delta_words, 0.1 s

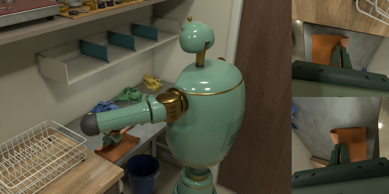R -90 959 1415, -46 87 18, 69 48 -54, 4. L -223 960 1247, -41 88 25, -69 -48 54, 4. Base. Camera 1919, 0 48 88, 100 1 0

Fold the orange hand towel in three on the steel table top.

R left 14 up 8 away 10 tipnear 2 tipright 3 close 4 L left 15 up 9 away 11 tipnear 2 tipright 3 close 4
